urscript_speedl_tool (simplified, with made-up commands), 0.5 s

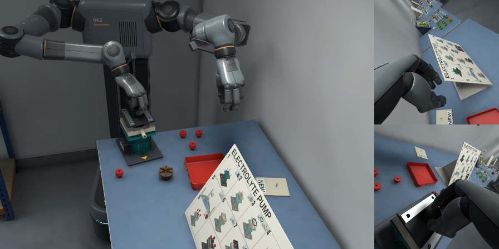R -166 874 1332, -1 100 -2, 71 -1 -70, 21, tips 17 28 123, 25 65 124, 6 66 125, -14 43 56. L 130 700 1105, 0 100 1, -34 -1 94, 24, tips 17 -26 124, 25 -67 124, 6 -67 124, -13 -41 66. Base. Camera 1066, 1 58 82, 100 -2 0

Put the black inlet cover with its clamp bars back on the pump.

right: speedl(in_tool([-0.001, -0.001, 0.023, 0.00, 0.00, 0.00]), a=5)
right: rq_move(237)
right: set_thumb([0.000, 0.000, 0.000])
right: set_index([0.000, 0.000, 0.000])
right: set_middle([0.000, 0.000, 0.000])
right: set_ring([0.000, 0.000, 0.000])
left: speedl(in_tool([0.000, 0.000, 0.000, 0.00, 0.00, 0.00]), a=5)
left: rq_move(190)
left: set_thumb([0.000, 0.000, 0.000])
left: set_index([0.000, 0.000, 0.000])
left: set_middle([0.000, 0.000, 0.000])
left: set_ring([0.000, 0.000, 0.000])
set_base([0.000, 0.000, 0.000])
